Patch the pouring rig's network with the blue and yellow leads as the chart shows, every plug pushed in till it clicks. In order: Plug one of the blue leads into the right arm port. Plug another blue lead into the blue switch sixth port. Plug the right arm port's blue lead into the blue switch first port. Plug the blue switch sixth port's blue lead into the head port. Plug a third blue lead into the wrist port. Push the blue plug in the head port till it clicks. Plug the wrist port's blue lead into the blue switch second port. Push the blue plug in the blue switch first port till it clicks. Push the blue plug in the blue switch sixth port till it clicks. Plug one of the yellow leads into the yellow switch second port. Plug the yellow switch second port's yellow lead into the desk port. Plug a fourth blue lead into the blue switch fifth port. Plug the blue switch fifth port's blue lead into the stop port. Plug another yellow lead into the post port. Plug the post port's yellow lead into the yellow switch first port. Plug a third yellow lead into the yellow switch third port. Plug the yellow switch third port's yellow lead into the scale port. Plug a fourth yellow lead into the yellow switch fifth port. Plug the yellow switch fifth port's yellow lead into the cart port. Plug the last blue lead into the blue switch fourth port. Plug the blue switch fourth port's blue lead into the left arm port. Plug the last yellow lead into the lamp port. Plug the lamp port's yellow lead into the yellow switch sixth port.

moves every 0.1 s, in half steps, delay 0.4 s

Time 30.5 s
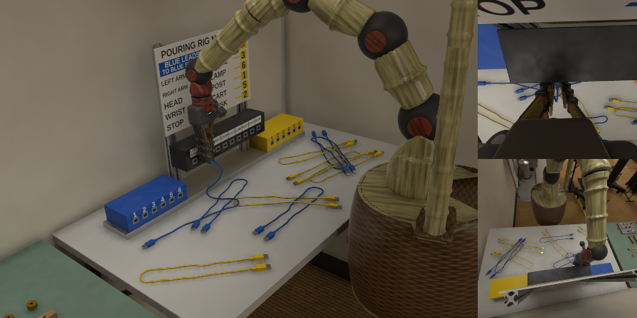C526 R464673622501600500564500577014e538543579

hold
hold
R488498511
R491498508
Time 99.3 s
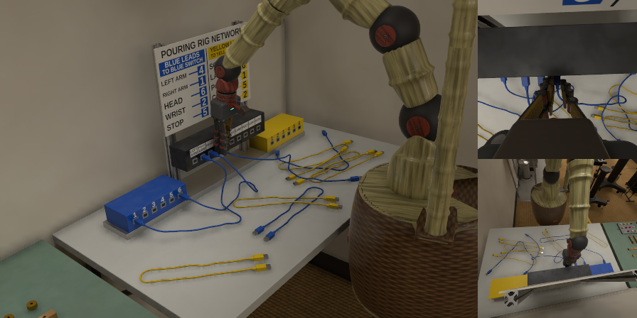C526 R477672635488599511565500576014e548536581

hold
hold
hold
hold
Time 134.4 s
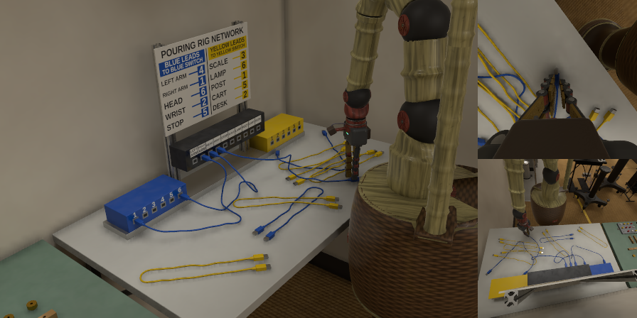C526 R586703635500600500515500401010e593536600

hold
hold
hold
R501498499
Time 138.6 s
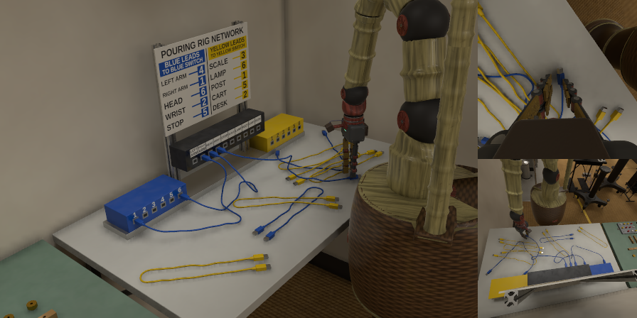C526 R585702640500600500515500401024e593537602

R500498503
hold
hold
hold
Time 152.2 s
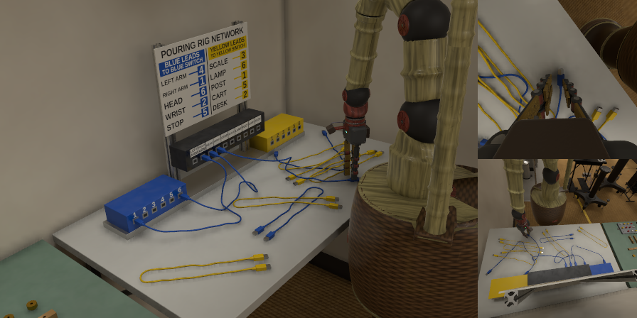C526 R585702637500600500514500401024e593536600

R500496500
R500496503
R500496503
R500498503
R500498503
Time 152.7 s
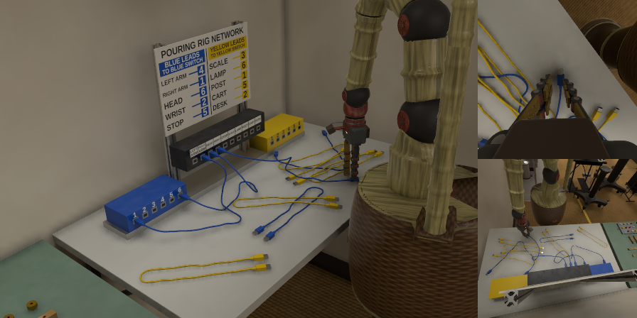C526 R585702637500600500514500401024e593536600

R500498503
R500498503
R500500503
R500502503
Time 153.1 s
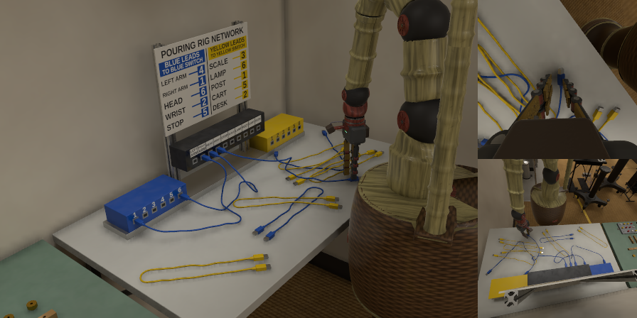C526 R585702637500600500514500401024e593536601

R500502503
hold
hold
hold
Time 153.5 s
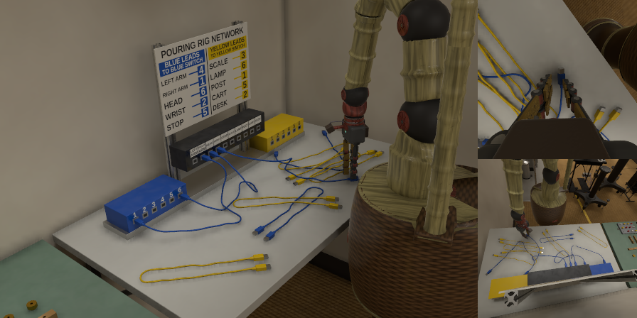C526 R585703639500600500514500401024e593537601

hold
R502498496
R500496494
R498494486
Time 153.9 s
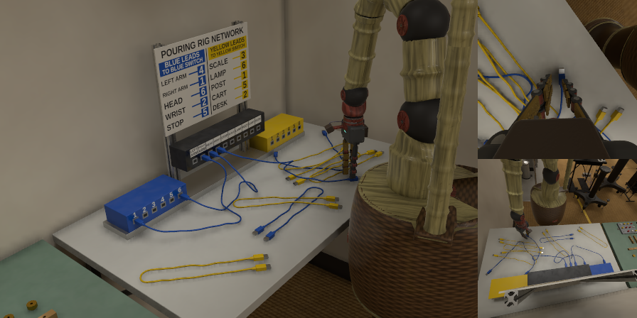C526 R585703640500600500514500401024e593537602

R495494477
R496502482
R499508493500500500492
R500510500
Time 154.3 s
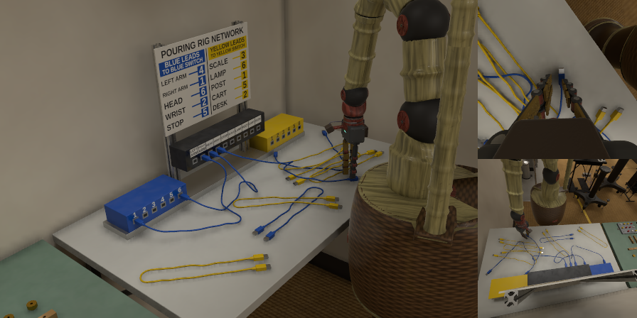C526 R585703639500600500514500401024e593537602

R500506503
R500502500
R500502497
R502504496503500500486
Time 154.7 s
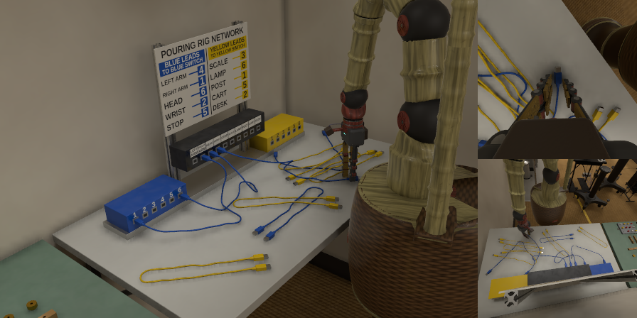C526 R584704636501600500514500401024e592537601

R501504499
R501502499
hold
hold
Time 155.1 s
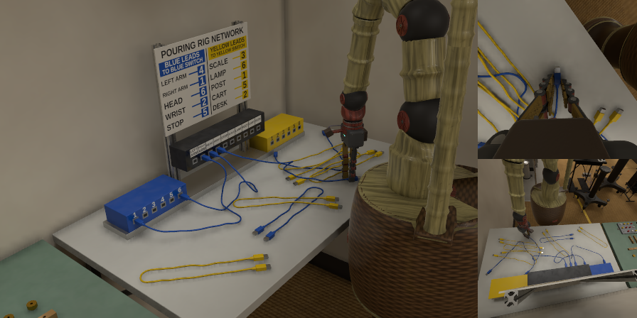C526 R584705637501600500514500401015e592538602

R494482497500494500500
R485462495500488500500
R469442491500480500500
R455440479500472500500
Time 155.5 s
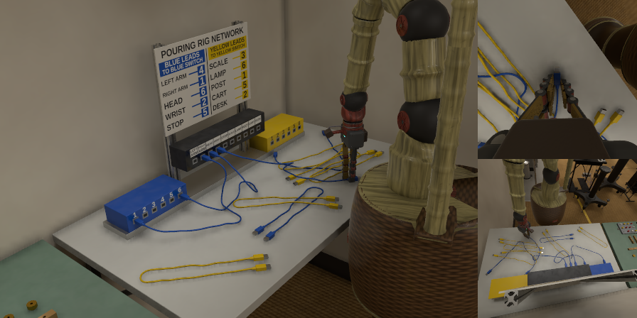C526 R584706637501600500514500401014e592539602

R441452465499466501500
R432466452499464501500
R429478443499466501500
R428482439499466501500
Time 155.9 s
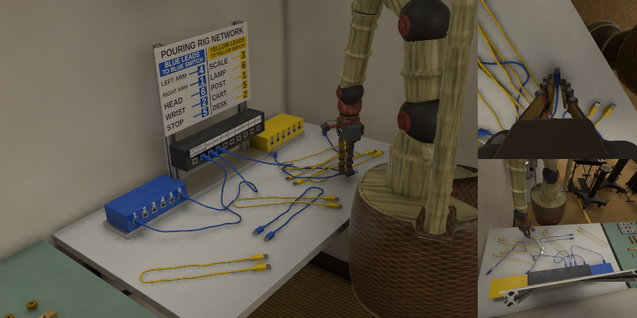C526 R580698636501600501524501403014e591534597

R429486437499468501500
R429488437499468501500
R428490439497468503500
R427490440497466503500
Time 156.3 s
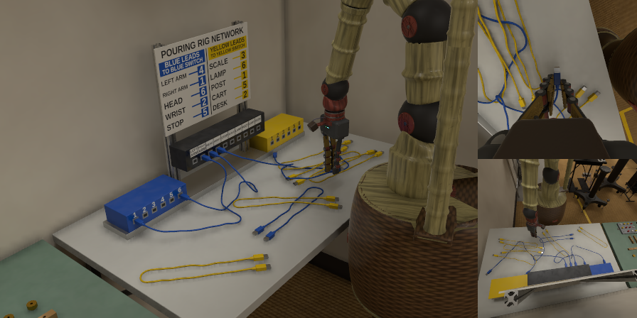C526 R566692626501600501547501412014e585528587

R427492440499466501500
R427494440499466501500
R425496441497466503500
R425496441497464503500
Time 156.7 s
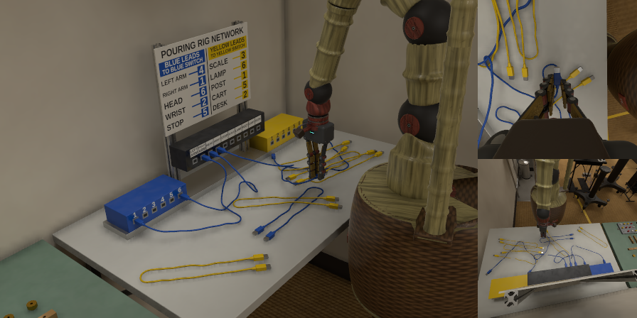C526 R551690614501600501566500425014e578526579

R427496440499464501500
R427496440499464501500
R426496443497464503500
R425498444497464503500
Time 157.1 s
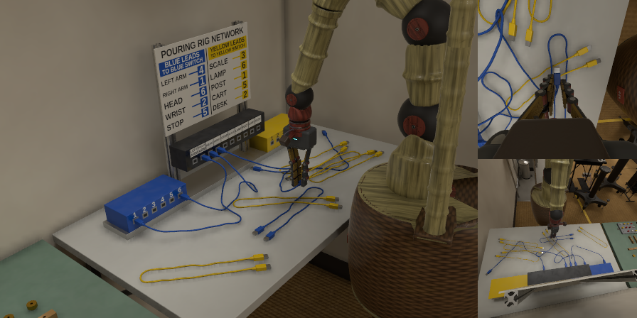C526 R536689602501600501582500443014e570526572

R425498444497464503500
R422496447499464501500
R421494448499464501500
R421496451499464501500
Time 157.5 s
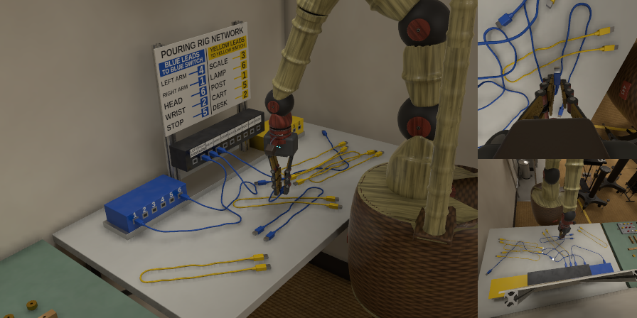C526 R521689591501600501594500465014e563527566

R419496455497464503500
R419498458497464503500
R418498460499464501500
R418500460499466501500
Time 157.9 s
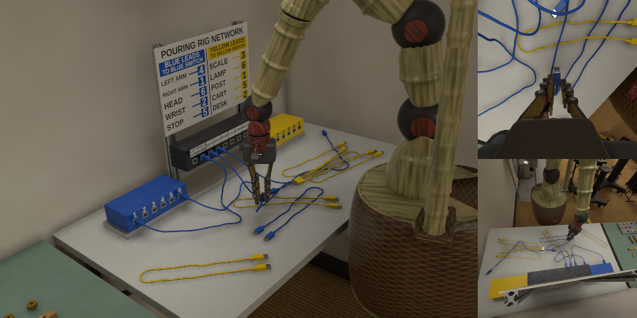C526 R504688580501600502599499490014e555529560

R415498462499466501500
R415498465499466501500
R416498470499466501500
R414500474499466501500
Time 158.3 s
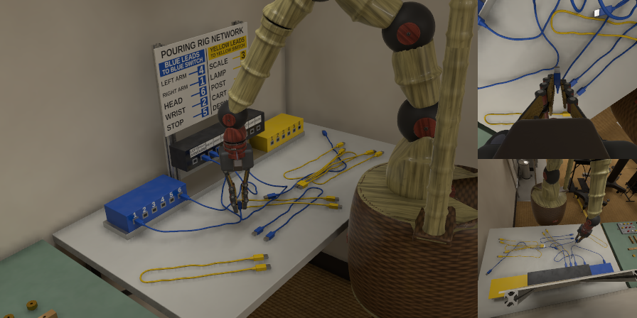C526 R487689571501600501599499516014e546533555

R413500481499466501500
R411500488500466503500
R411498499500466503500
R411500510500466503500
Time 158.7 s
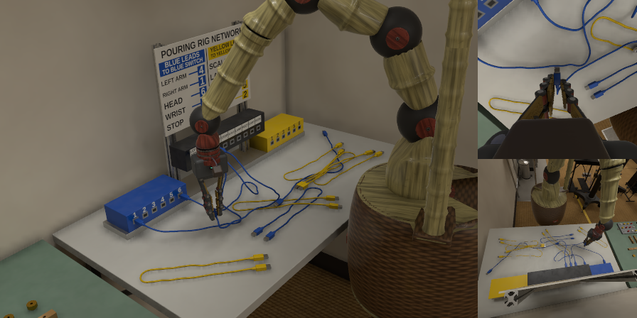C526 R469689563501600501592499539014e536538551

R412506520499468501500
R414510526499470501500
R417514529500476503500
R423516532500482503500
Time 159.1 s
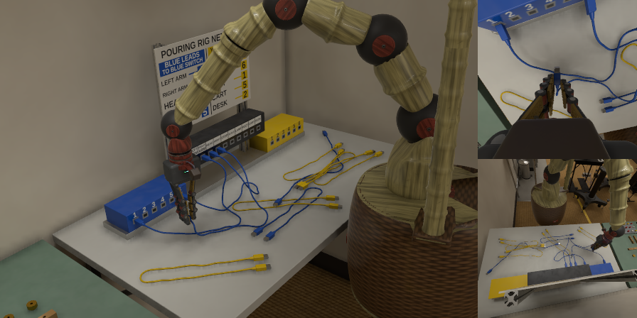C526 R450689561501600501580499560014e527546550

R441516531
R463514527
R485506517
hold
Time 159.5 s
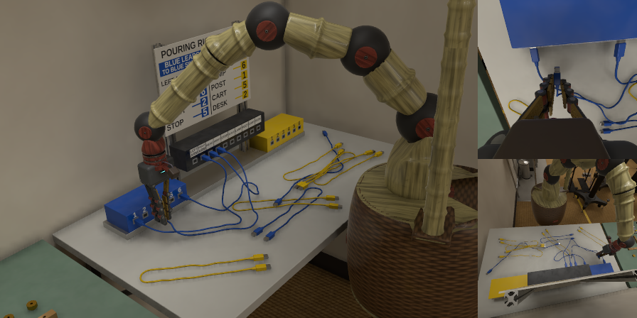C526 R432692566501600500567499574014e517558552

hold
hold
R501498501
hold
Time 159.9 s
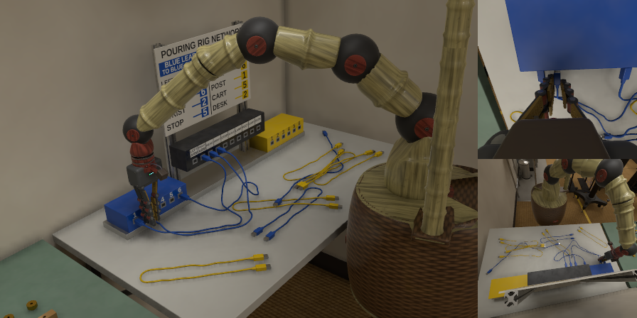C526 R425696570500600500565500576014e511566555

R503498503
R503498506
hold
hold
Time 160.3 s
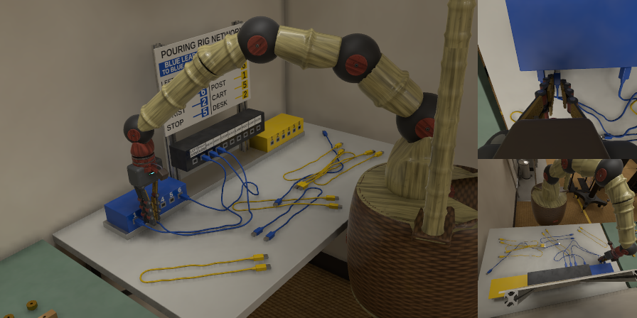C526 R425695571500600500565500576014e511566555

hold
R501498504
R501498507
hold
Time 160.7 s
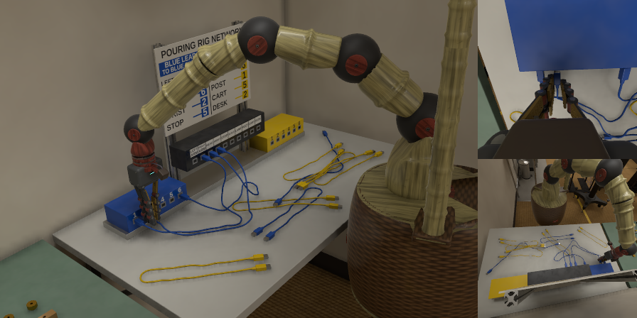C526 R425696571500600500565500576014e511567556

R500498508
R496498510501500501500
R494498511
R491498514
R490498515
R490498515
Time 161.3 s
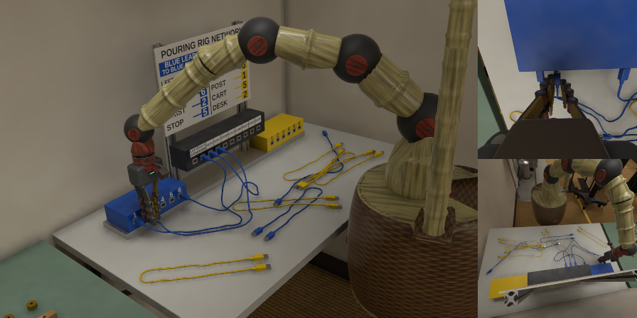C526 R425695571500600500565500576014e511567556

R488498517
hold
hold
hold
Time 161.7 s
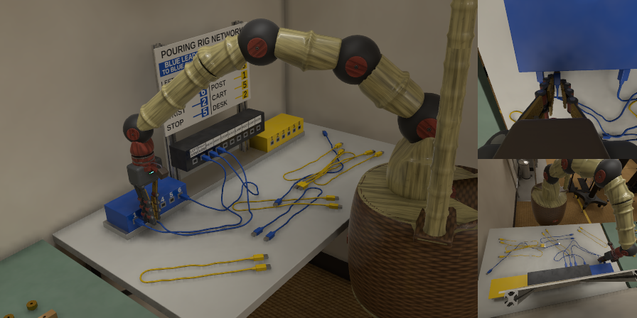C526 R425696571501600499564500576014e510568556

R491496514
R493496513
R501496507
R507494502
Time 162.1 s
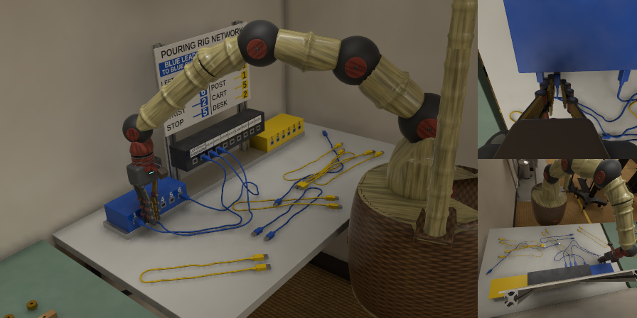C526 R425696571501600499564500577014e510569557

R508494500
R511492497
R513492496
hold
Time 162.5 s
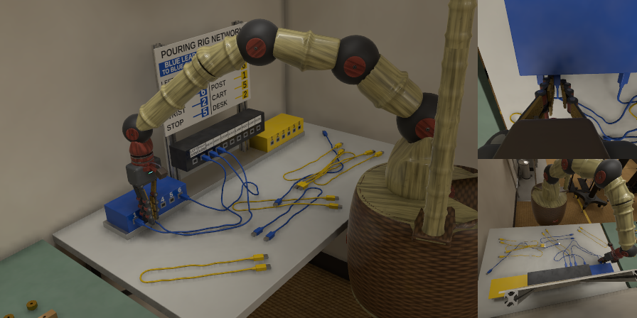C526 R424696572500600500564501577014e510568557

hold
R510494499
R506494503
R500494506
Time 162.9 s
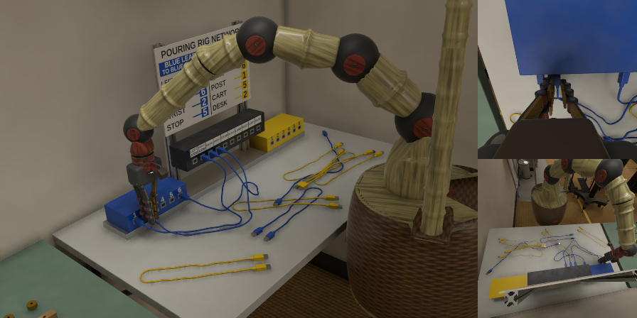C526 R424696572499600500564501576014e511566556

R498494507
R497494508
R496494510
R496494510
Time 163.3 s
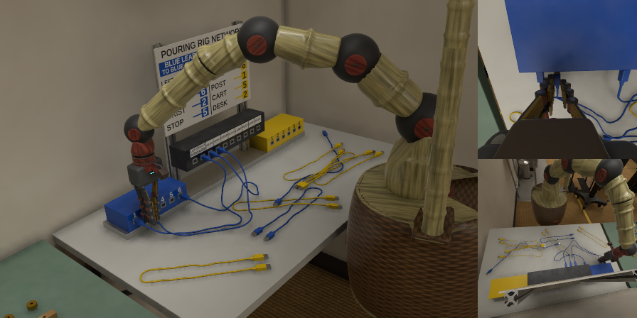C526 R425696571500600500564500576014e511566556

R496494510
hold
hold
R496494510
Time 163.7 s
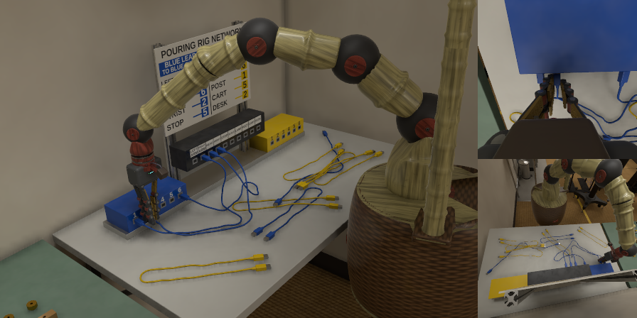C526 R424696572500600500564500576014e511567556

R494494511
R491496514
R488496517504502504500
R485496517
R484496518
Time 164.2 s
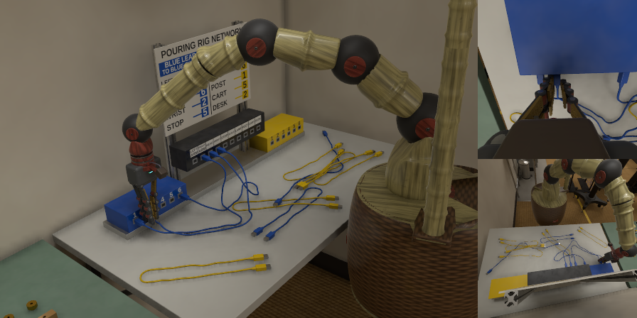C526 R424696572500600499564500576014e510568557

R485496517504500504500
R484498518504500507500
hold
hold
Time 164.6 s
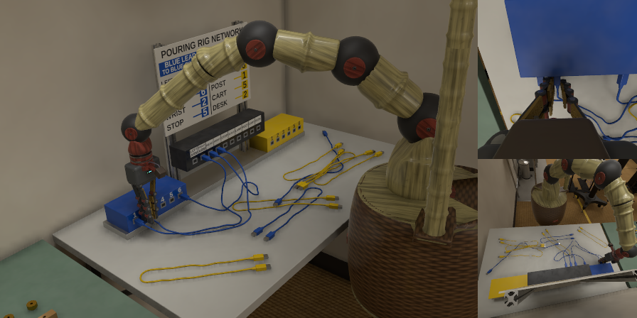C526 R423695573500600500565500576014e510569557

R490496512504500504500
R494496508
R501496504503502503500
R504496502
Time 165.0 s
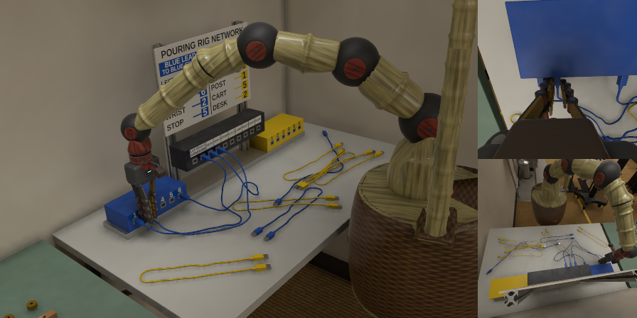C526 R423695573500600500565500576014e509570557

R507496502501500501500
R506496503501500501500
hold
hold
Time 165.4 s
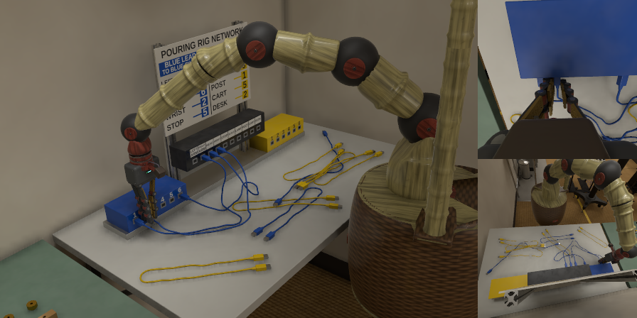C526 R423695573500600500564500576014e510570557

R503496503
R500496506501502501514
R500496506501502501507
hold
hold
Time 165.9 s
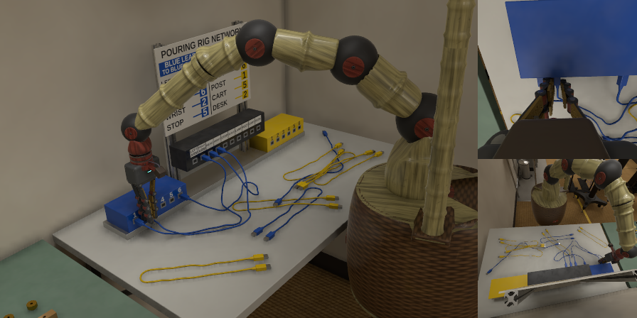C526 R423695573500600499565500576014e510568557

hold
hold
hold
hold
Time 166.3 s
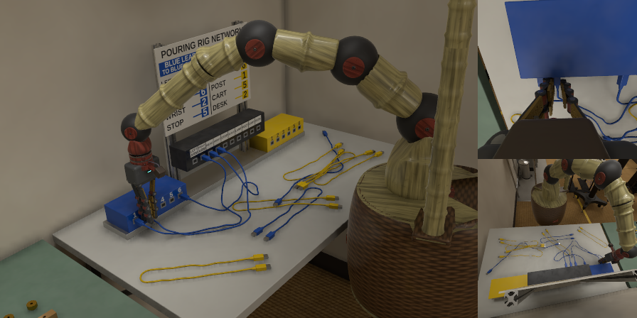C526 R422695573500600499565500576016e510569557

hold
hold
R504496499
hold
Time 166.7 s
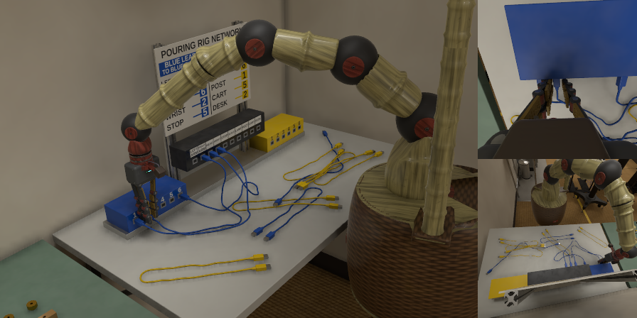C526 R422695574500600500565500576021e510568557

hold
hold
R503488500
R504478499
R502470496
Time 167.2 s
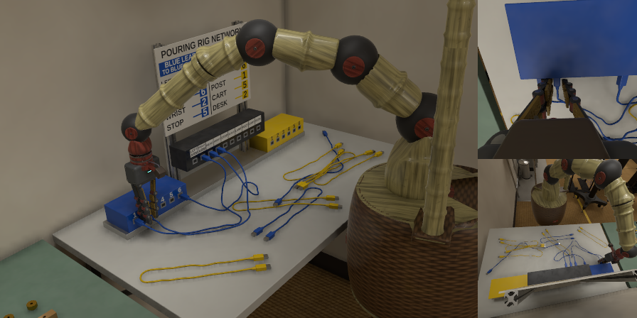C526 R423695573499600500565500576021e510568557

R499470490
R492480483
R487490474
R484500471
R481500474
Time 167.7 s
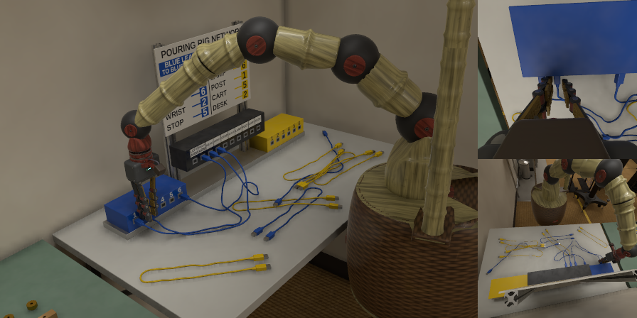C526 R423692573499600500565500576021e511566556

R488512481
R495520491
R500522497
R503516500
